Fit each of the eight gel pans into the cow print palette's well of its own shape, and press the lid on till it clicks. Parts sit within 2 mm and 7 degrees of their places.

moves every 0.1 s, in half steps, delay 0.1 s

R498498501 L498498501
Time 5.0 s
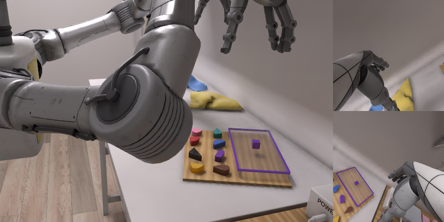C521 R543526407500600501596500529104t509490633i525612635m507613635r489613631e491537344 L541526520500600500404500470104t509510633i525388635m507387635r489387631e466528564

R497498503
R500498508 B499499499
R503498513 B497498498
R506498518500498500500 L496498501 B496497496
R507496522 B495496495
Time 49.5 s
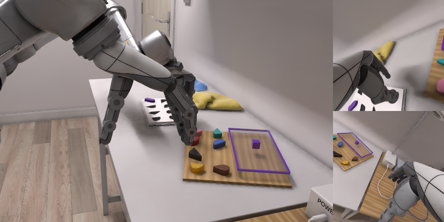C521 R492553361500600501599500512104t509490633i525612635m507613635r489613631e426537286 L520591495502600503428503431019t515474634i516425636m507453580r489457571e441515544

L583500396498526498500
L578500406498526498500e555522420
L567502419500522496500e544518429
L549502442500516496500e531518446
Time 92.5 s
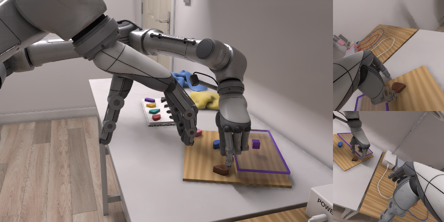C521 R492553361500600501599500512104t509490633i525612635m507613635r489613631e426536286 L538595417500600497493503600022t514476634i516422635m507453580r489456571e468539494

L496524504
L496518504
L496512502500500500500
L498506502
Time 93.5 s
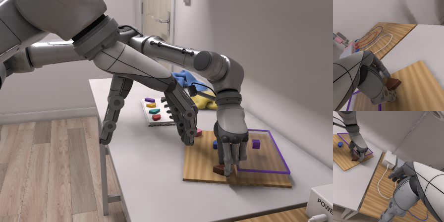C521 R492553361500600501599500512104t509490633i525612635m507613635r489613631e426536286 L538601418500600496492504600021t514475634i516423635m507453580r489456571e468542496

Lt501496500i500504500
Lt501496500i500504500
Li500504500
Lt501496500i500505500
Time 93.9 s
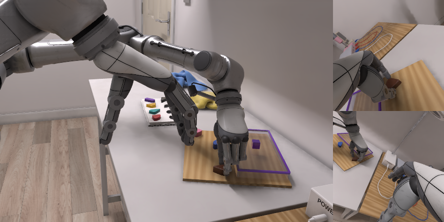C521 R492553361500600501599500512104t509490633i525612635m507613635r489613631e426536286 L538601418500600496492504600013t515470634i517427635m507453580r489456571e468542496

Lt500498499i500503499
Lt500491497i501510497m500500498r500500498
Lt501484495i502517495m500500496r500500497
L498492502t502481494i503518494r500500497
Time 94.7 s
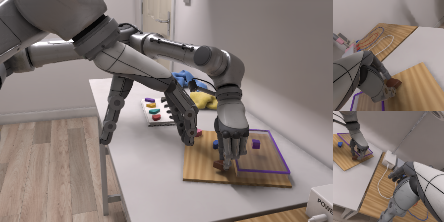C521 R492553361500600501599500512104t509490633i525612635m507613635r489613631e426536286 L538597418500600496492504600010t516468634i517431635m507453575r489456566e468541496

L479464558500482500500t501481494m500500497r500499497e482460571
L470474590500472500500t501481494m500500497r500499497e469454606
L464486613500466500500t501481494m500500497r500499497e456454617
L464494621500462500500t501481494m500500497r500499498e446452614
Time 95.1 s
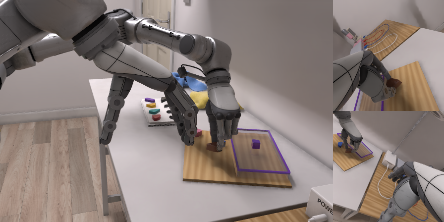C521 R492553361500600501599500513104t509490633i525612635m507613635r489613631e426536286 L534591431501600497477503597010t516468634i517431635m507453571r489455563e464531510

L464498623498462502500t501481494m500499498e439452605
L462500625498462502500t501481494m500499498r499498499e434452593
L461502629500460500500t501481494m500499499
L461500631502460500500t501481494m500499499
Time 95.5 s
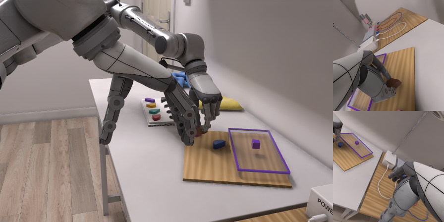C521 R492553361500600501599500513104t509490633i525612635m507613635r489613631e426536286 L527591457502600496451504587010t516468634i517431635m507452568r489454561e451520534

L461496629502460502500t501481494e424458566
L459498627500460502500t501481494e423462558
L460500625500460500500t501481494e423470554
L460502623502462500500t501481494e425482552
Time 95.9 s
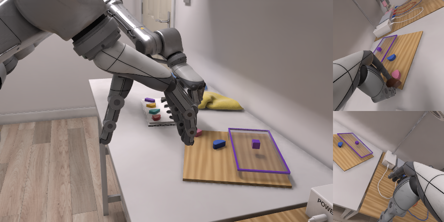C521 R492553361500600501599500513104t509490633i525612635m507613635r489613631e426536286 L519591484503600497428504569011t516468634i517431635m507451568r488453560e434511549

L462498623502462500500t501481494e425490552
L460498623500460502500t501481494e421502552
L458500621500460502500t501481494e421520556
L463504613502464500500t501481494e427534554
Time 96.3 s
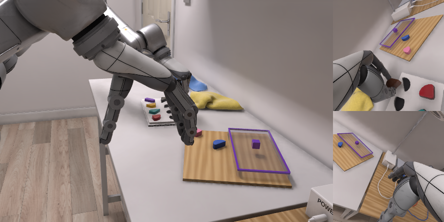C521 R492553361500600501599500513104t509490633i525612635m507613635r489613631e426536286 L512591510503600498411504546011t516468634i517431635m507451568r488453560e417508561

L470504598502470500500t501481494
L480510573500478500500t501481494
L488516543500488500500t501481494
L494520520502494500500t501481494
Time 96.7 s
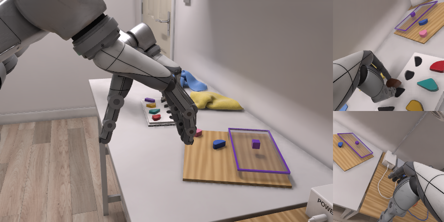C521 R492552361500600501599500512104t509490633i525612635m507613635r489613631e426536286 L507593529504600498404504527011t516468634i517431635m507451568r488453560e404514570

L496520506t501481494
L496514500t501481494
L498506500t501481494
L498500500t501481494
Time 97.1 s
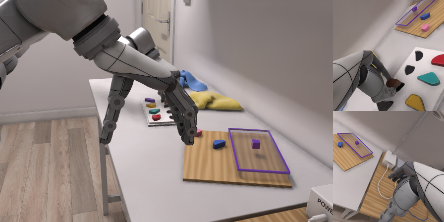C521 R492553361500600501599500512104t509490633i525612635m507613635r489613631e426536286 L506597530504600499403504526011t516468634i517431635m507451568r488453560e403517571

Lt501481494
Lt501481494
Lt501481494
Lt501481494
L500498498t501481494
Lt501481494
Lt502481494
Lt502481494
Lt502481494
L498500500t502481494
L496506498t502481494
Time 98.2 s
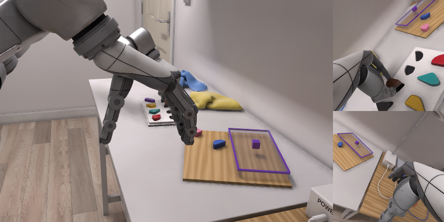C521 R492553361500600501599500512104t509490633i525612635m507613635r489613631e426536286 L507597530504600499404504526011t516468634i517431635m507451568r488453560e403517571

L496512498500498502500t502481494
L496514498t502481494
L498514500498498500500t502481494
L498512500t502481494
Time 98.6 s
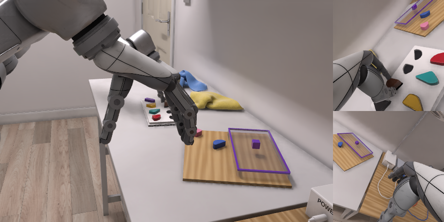C521 R492553361500600501599500512104t509490633i525612635m507613635r489613631e426536286 L506599530503600499403503525011t516468634i517431635m507451568r488453560e404517571

L498512500t502481494
Lt502480494
Lt502481494
Lt502481494
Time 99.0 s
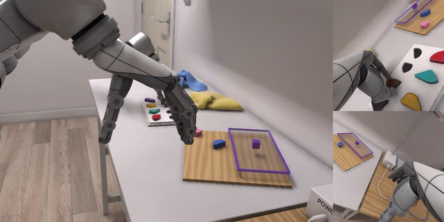C521 R492552361500600501599500513104t509490633i525612635m507613635r489613631e426536286 L506601530503600498403504524011t516468634i517431635m507451568r488453560e404519572

Lt502481494
Lt502481494
L498504502t502481494
Lt502481494
L498504504t502481494
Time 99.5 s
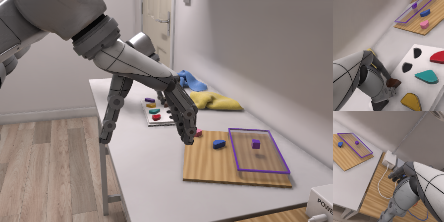C521 R492553361500600501599500512104t509490633i525612635m507613635r489613631e426536286 L506601530503600498403503525011t516468634i517431635m507451568r488453560e405519572

Lt502481494
Lt501481494
Lt501481494
Lt501481494
Lt501481494
L498498500t501481494
Lt501481494
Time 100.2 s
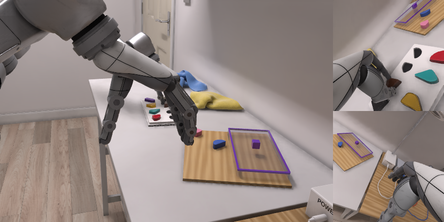C521 R492553361500600501599500512104t509490633i525612635m507613635r489613631e426536286 L506601530503600498403503525010t516468633i517431635m507451568r488453560e404519572

Lt501481494
Lt501481494
Lt501484495i502515495
L498500502t501493498i501506498
L498502502t500501500i500499500
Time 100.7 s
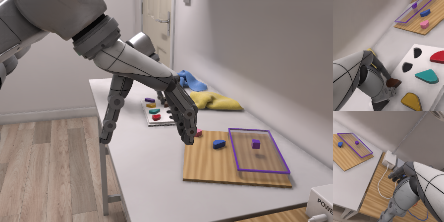C521 R492553361500600501599500512104t509490633i525612635m507613635r489613631e426536286 L506601530503600498403503525011t516468634i517431635m507451568r488453560e404519572

hold
L498502502
Lt500502500i500501500
Lt499504500i500499500
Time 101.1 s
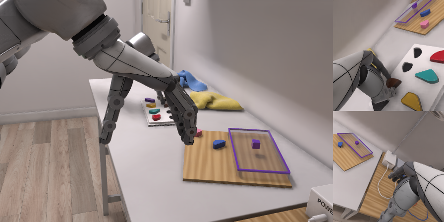C521 R492553361500600501599500512104t509490633i525612635m507613635r489613631e426536286 L506601530503600498403503525012t516468633i517428635m507451568r488453560e404519572

Lt498509501i500495500m500501502r500501502
Lt498513501i500491500m500502507r501502506
Lt498514501m500502508r501503507
Lt498513501i500496500m500501508r501502507
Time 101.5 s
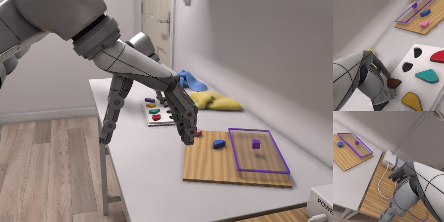C521 R492553361500600501599500512104t509490633i525612635m507613635r489613631e426536286 L506601530503600499403503525021t515474633i517421635m507453572r489455564e404519572

Lt498510501m500500506r500501505
Li500501500
Lr500500502
hold
Lt499504500
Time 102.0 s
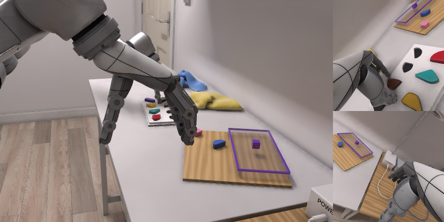C521 R492553361500600501599500512104t509490633i525612635m507613635r489613631e426536286 L506601530503600499403503525029t513482634i517420635m507453580r490456571e404519572

Lt500503500m500500501
L498502502t500502500
L498500502
L498490502t500501500
L498478500
L503462484t500498500
L511454461500502500500t501496500
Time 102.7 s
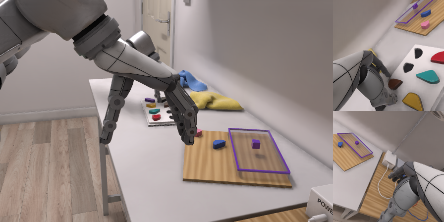C521 R492553361500600501599500513104t509490633i525612635m507613635r489613631e426536286 L506599530503600499403503525030t513483634i517420635m507453580r490456571e404518572

L524460426502504500500
L537476393502504500500e574478458
L545488373500504500500e591482445
L547494365500506498500e597490440
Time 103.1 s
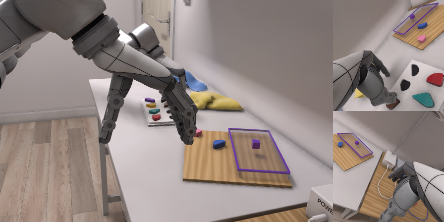C521 R492552361500600501599500512104t509490633i525612635m507613635r489613631e426536286 L511592516503600499404503526026t514479634i517420635m507453580r490456571e412514567

L545498367500506498500e596496434
L545500369498506498500e594500428
L540500381498506498500
L535500399
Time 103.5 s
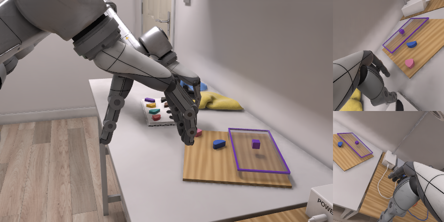C521 R492553361500600501599500512104t509490633i525612635m507613635r489613631e426536286 L521591489503600499405503530026t514479634i517420635m507453580r490456571e431512553

L524502428
L514504455498502500500
L505510482
L500514496
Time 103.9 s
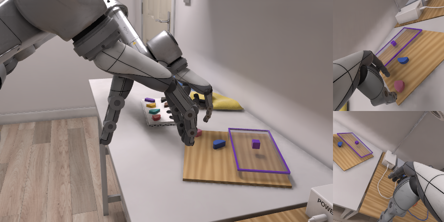C521 R492553361500600501599500512104t509490633i525612635m507613635r489613631e426536286 L526592472503600499405503532026t514479634i517420635m507453580r490456571e441513542

L500512502500500498500
hold
hold
hold
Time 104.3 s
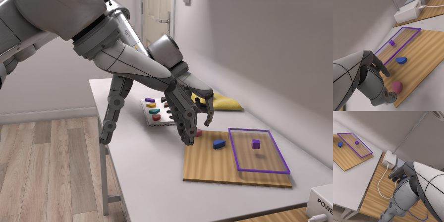C521 R492553361500600501599500512104t509490633i525612635m507613635r489613631e426536286 L527595471503600499405503532026t514479634i517420635m507453580r490456571e443515542

hold
hold
hold
L498498504
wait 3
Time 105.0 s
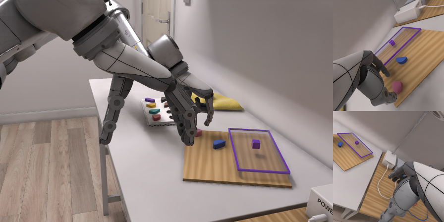C521 R492553361500600501599500512104t509490633i525612635m507613635r489613631e426536286 L527595471503600499405503532026t514479634i517420635m507453580r490456571e443515542

L498510502
L498522502e508512497
L498528502
L498524502
L498520502
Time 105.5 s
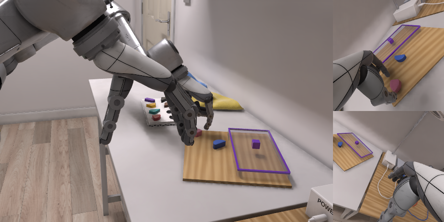C521 R492553361500600501599500512104t509490633i525612635m507613635r489613631e426536286 L527598471503600499405503532026t514479634i517420635m507453580r490456571e444517542

L498514502
hold
hold
hold
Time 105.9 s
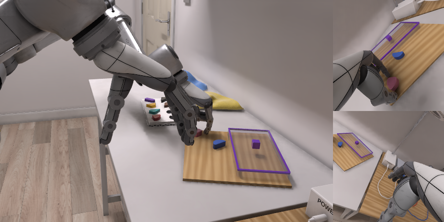C521 R492553361500600501599500512104t509490633i525612635m507613635r489613631e426536286 L527602472503600499405503532026t514479634i517420635m507453580r490456571e444519543

Lt500497500i499503500
Lt501496500i500505500
Li500505500
Lt501496500i500505500
Lt501496500i500505500
